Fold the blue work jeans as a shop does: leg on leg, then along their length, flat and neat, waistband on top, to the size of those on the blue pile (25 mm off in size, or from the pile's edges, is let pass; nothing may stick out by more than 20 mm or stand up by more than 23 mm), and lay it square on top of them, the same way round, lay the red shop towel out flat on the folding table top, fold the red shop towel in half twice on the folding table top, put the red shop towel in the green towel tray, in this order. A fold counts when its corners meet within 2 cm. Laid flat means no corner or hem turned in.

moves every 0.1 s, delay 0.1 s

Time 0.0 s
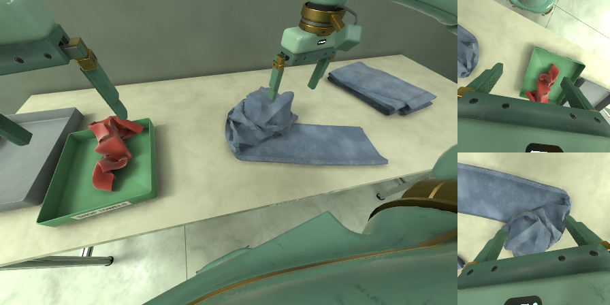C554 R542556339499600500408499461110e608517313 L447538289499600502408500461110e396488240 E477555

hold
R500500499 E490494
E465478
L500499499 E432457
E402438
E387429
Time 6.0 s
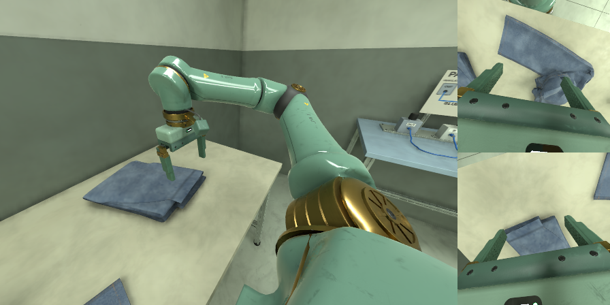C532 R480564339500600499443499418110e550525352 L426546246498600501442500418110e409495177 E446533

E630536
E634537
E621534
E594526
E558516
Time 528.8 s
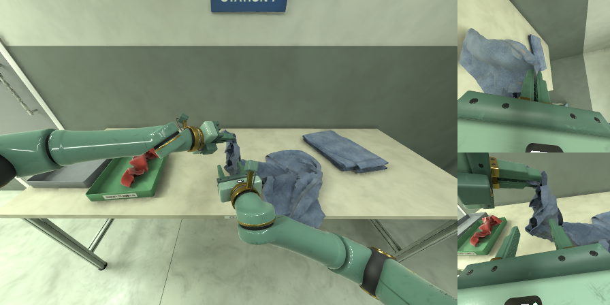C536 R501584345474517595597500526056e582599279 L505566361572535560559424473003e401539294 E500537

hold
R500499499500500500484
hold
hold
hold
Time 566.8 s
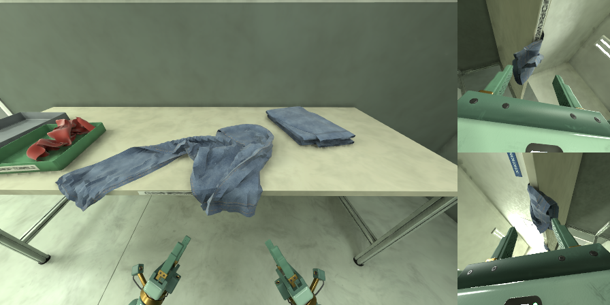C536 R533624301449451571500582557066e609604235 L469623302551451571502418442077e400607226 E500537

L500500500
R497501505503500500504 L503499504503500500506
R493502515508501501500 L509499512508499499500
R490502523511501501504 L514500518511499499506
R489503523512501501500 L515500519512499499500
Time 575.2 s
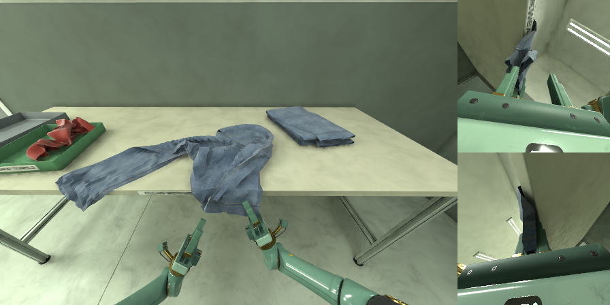C536 R515610329452428550500557582009e583609259 L481620312548427549501445416055e422614244 E500537

L499504518
L500501517
L501498514
L503496512
L505494512
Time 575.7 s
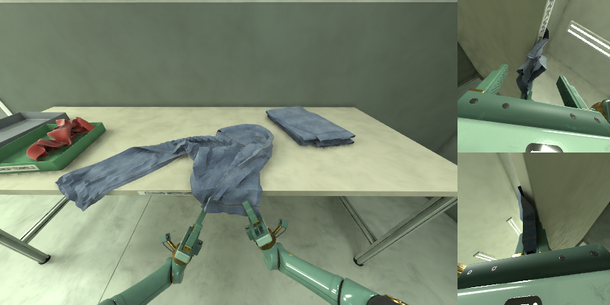C536 R515610329452428550500557582009e583609259 L480621321548427549501445416093e427613251 E500537

L507490512500499500500
L509486510
L511482508
L512479506
L512479504500500500486
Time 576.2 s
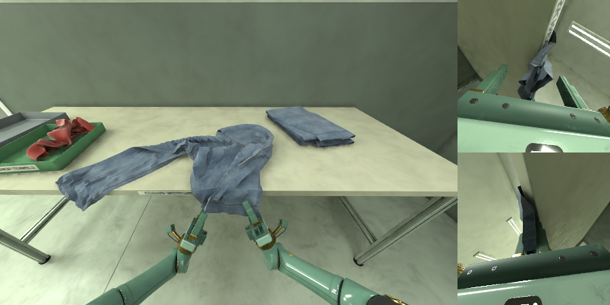C536 R515610329452428550500557582009e583609259 L485614327547427549501445416093e427611254 E500537

L507485501
L501493498500500500484
L498498497
L498499497500500500485
L498499496
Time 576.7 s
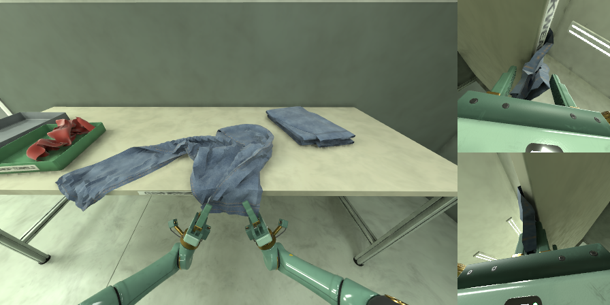C536 R515610329452428550500557582009e583609259 L487609327547427549502445416051e424611253 E500537

L498498496500500500484e495503494
L498497496
R500499500499500500500 L498497496499500500500
R499498498495500500500 L498497496495500500500
R499498496490500500500 L499497496490500500500
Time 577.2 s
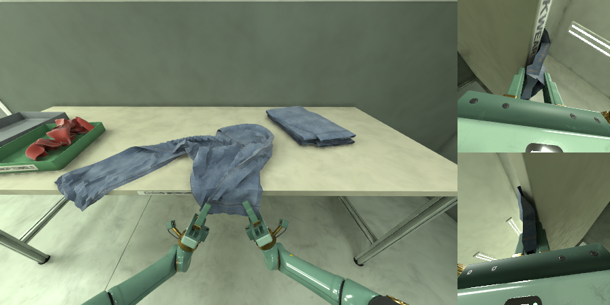C536 R515609329452428551500558582009e585608258 L486607325547428550502444417033e420611249 E500537

R500498495488500500500 L500497496488500500500
R500497495488500500500 L500497496488501500500
R500497497488500500500 L500497496488501500500
R500497497487500500500 L500496495487500500500
R501496497487500500500 L500496495487500500500
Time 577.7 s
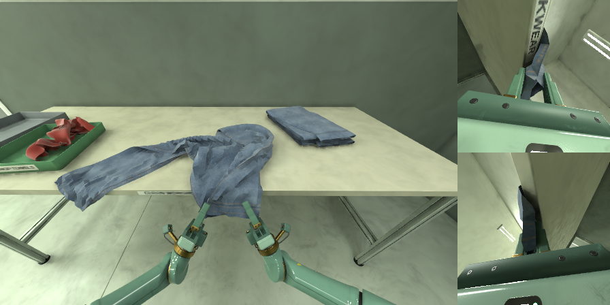C536 R515608327452441565500574567009e594608252 L486606323547440565501427432033e412610242 E500537

R501496496487500500500 L500496496488500500500
R500496496488500500500 L500496497488500500500
R500496497488500500500 L500495497487500500500
R501496497487500500500 L499496496487500500500
R501496496487500500500 L499495496488500500500
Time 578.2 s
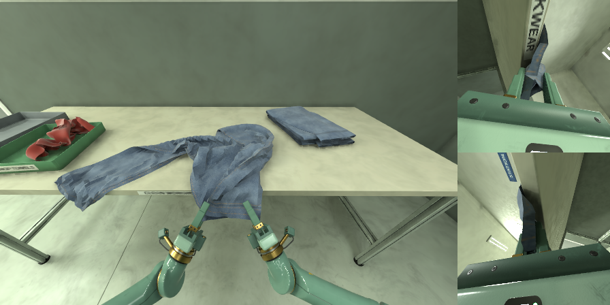C536 R515606325452459577501588547009e600606246 L486603322547458577501413451033e406610235 E500537

R501496497488500500500 L500495498488500500500
R500496497488500500500 L501495498487500500500
R500495497487500500500 L500495498487500500500
R500495497487500500500 L500495498488500500500
R500495498488500501500 L499494498488500500500
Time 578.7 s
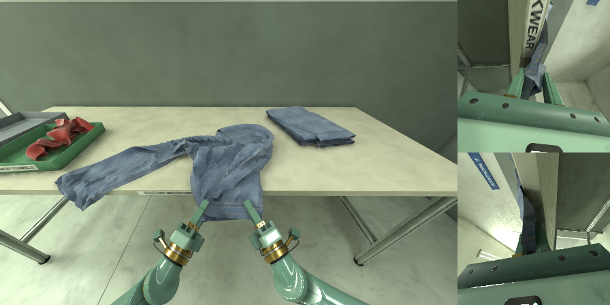C536 R515604323452478585501597525009e604606241 L486601321547477585501404473033e408612225 E500537

R499495498488500501500 L499493498488500500500
R499494499487500500500 L500493499488500500500
R499495499488500499500 L501495500488500500500
R500498499492500499500 L500498500492500500500
R500500499497500500500 L500500499
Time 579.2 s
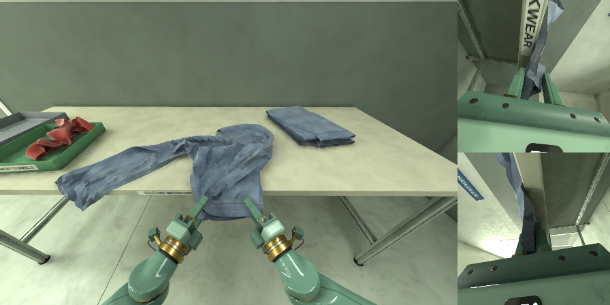C536 R515601323452497588501600504009e606605242 L486597321547495588500400494033e404609228 E500537

hold
R500499500
hold
hold
R500497500495500500500 L500496500495500500500
R500495500491500500500 L500494500491500500500
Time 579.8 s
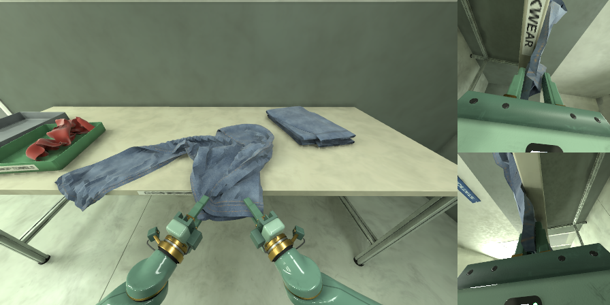C536 R515601323452500588501600500009e606604243 L486597321547498588500400498033e403608230 E500537

R500493500489500500500 L500493500489500500500
R500492500488500500500 L501493500488500500500
R501492501488500500500 L501493501488501501500
R501493501489500500500 L501493502489501501500
R500494501489500500500 L501494502489500500500
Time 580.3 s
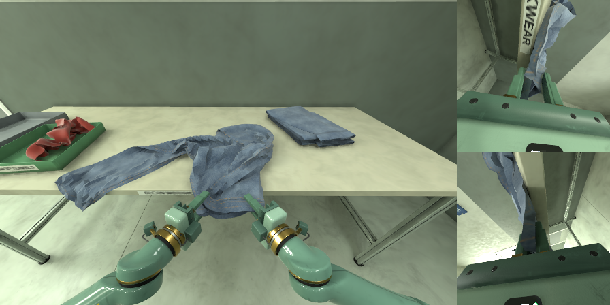C536 R515597323452518586501598480009e608600250 L486593322548516586500402519033e399604240 E500537

R500494501489500500500 L500495502488500500500
R500494501488500500500 L500494502488500500500
R500494500489499500500 L500494503490500500500
R499495500493499500500 L501496502494500500500
hold
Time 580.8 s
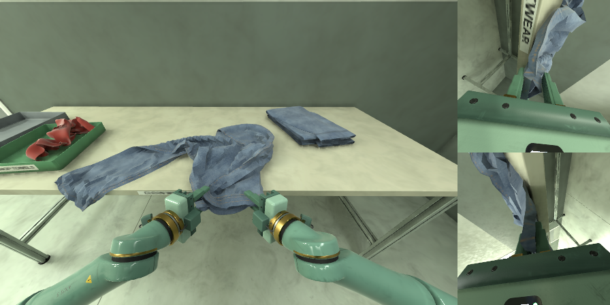C536 R515594323451534581501592462009e607597257 L486591324548532582500407536033e400602248 E500537

hold
L500499499500500500489
hold
hold
hold
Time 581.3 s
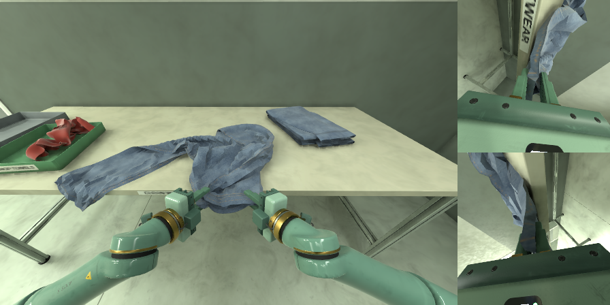C536 R515594324451534581501592462009e607597257 L486591324548532582500407536022e400602249 E500537

L500500500500500500490
hold
L500499500500500500497
hold
L500499499
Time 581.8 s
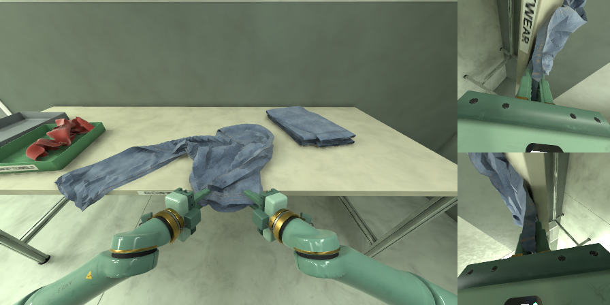C536 R515594324451534581501592462009e607597257 L486591324548532582500407537010e400602249 E500537

L500500499500500500497
hold
hold
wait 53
R500487506499500500500 L500486506498500500500
R500474512497500500500 L500473512497500500500
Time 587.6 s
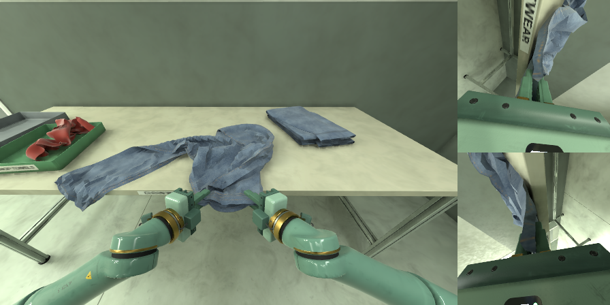C536 R515594324451534580501592461009e607597258 L487591324548533582500407537008e401601251 E500537

R499469514496500499500 L500468514496500500500
R499470513496501499500 L500470513496500500500
R499469512496501500500 L500470513496501500500
R499469512496500500500 L500470514496500500500
R499469513497500500500 L500471513497500500500
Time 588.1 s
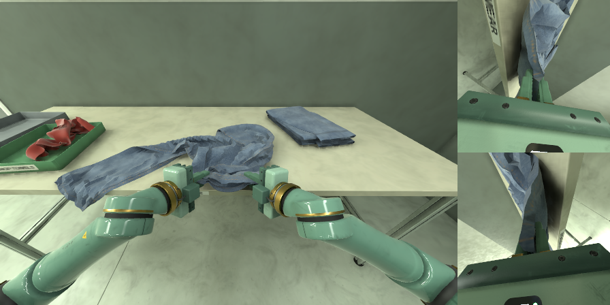C536 R514578331452540578501589455009e602589272 L486575332548538579500410544008e404594266 E500537

R500469514498500500500 L501470513
R501469515 L500469514
R502470516 L500468516
R500469515501500500500 L500468518
R499469513 L500470519501500500500
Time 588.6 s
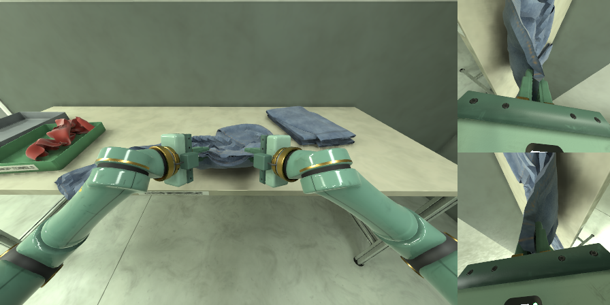C536 R515562339452542577501588453009e599578283 L487559340548540578500411545008e408583279 E500537

R499469513 L499471517
R499469515501500500500 L500471515501500500500
R499469517502500500500 L499471515
R499470519 L499471516502500500500
R500470519 L499470516
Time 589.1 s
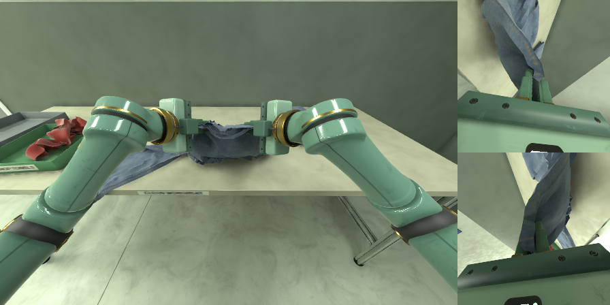C536 R514547348453541578502589454009e595568291 L486544350548539579500410544008e411572287 E500537

R501469519501500501500 L500470516
R502469518 L500471516e511482512
R501470517502500500500 L500472517501500500500
R501471517 L500471517502499500500
R500471517 L500470517
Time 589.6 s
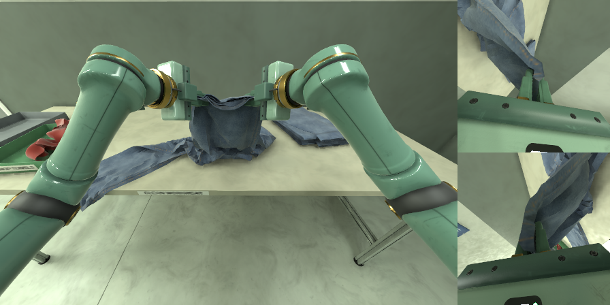C536 R514531358452540578501590456009e590557296 L486529359548538579501410543008e416561294 E500537

R501470518 L499469517
R500472517502500500500 L498471516501500499500
R500482510 L498481510
hold
L500498499501500500500
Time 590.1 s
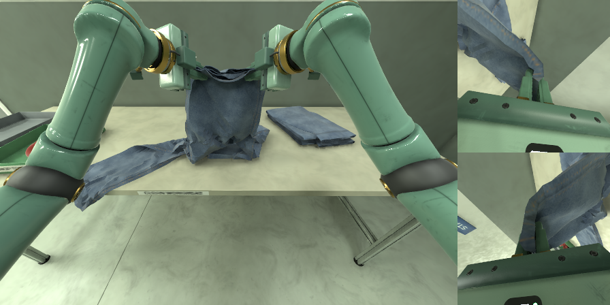C536 R514519366452538579501590457009e586549299 L486517367548537580500409542008e420553297 E500537

hold
hold
hold
hold
hold
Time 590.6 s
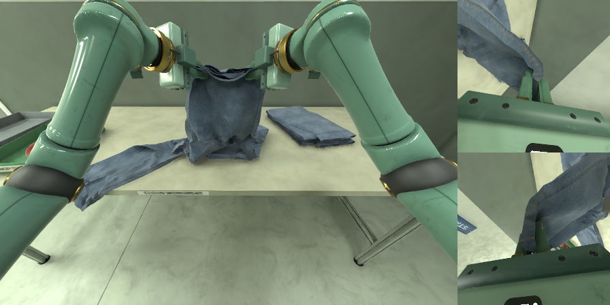C536 R514519366452538579501590457009e586549299 L486517367548537580500409542008e420553297 E500537

R500498499 L500498498
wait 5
R500498498 L500498499
R500495498e501496498 L500495499e500495498
R501491498e501490496 L500491499501500500500e499490497
R501487497e502486495 L500487498e498485495
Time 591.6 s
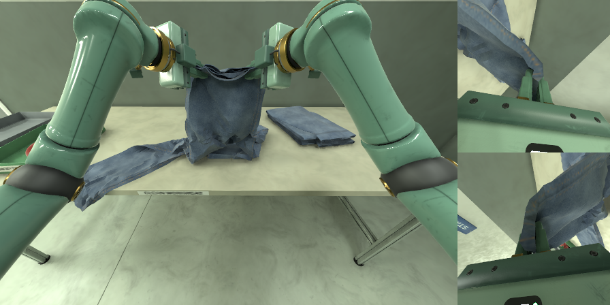C536 R514519367452538579501590457009e586548298 L486516367548536580500409542008e419552296 E500537

R500485497e501483494 L500484498e498482494
R500481498501500500500e500480493 L500481498e499478493
R500478497e500477492 L500479498e499475492
R500475497e499474492 L500476498e499473492
R500473498e498472492 L500473498e501471492
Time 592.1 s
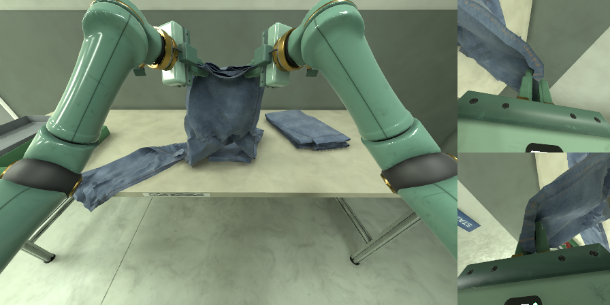C536 R514519371452538579501591458009e586546300 L486516372548536580500409541008e419549298 E500537

R500472499e497471493 L500472498e501471492
R500474499e498473493 L500474498e501473493
R500478498e498477493 L500478498e501477493
R500480498e498479493 L500480498e501478493
R501479498e498478493 L500479499e501478493
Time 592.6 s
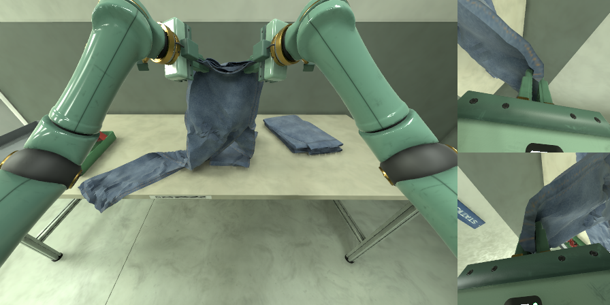C536 R514517376452538579501591458009e585543302 L486515377548536580500409541008e419546300 E500537

R500479499e498477493 L500478499501500500500e502477493
R500478499e498477493 L500478498e502477493
R500477498e497476493 L500477498e502476493
R500476498e497475493 L499476499e502475493
R500476498e497475493 L500476499e502475493
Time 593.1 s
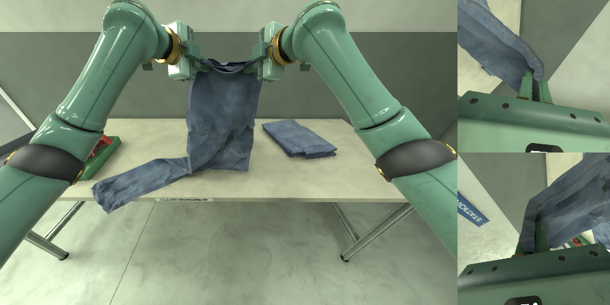C536 R514518382452538579501591458009e583542303 L486515383548536580500409541008e421545301 E500537

R500476499e498475494 L500476499e502474494
R500479499e498477494 L500479499e501477494
R501478499e498477494 L500479499e502477494
R501475499e497475494 L500476498e502475494
R500476498e497475494 L500477498e502475494
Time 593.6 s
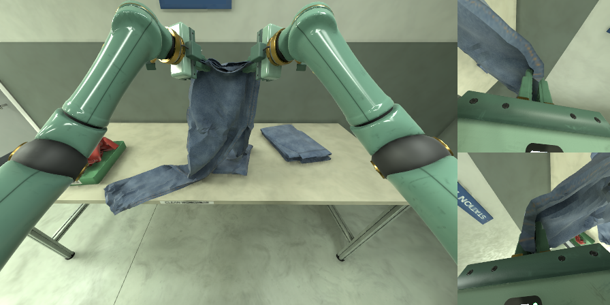C536 R514518387452538579501591458009e582541305 L486515388548536580500409541008e422543303 E500537

R500477498e497476495 L500477498e502475495
R500478499e498477495 L500477499e503476495
R500476499e497476495 L500476499e503475495
R500475499e497475495 L500476499e503475496
R500476498e498476496 L500477499e502476496
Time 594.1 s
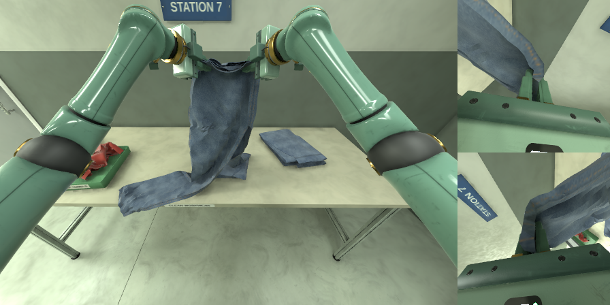C536 R514518391452538579501591458009e580541306 L485516392548536580500409541008e423543304 E500537

R501479499e498478496 L500479499e502478496
R501479499e498478496 L500478499e502477496
R500476499e497476496 L500476499e502475496
R500476498e497476496 L500477498500500500500e502475496
R500475498500500500500e497475497 L500476498e503475497
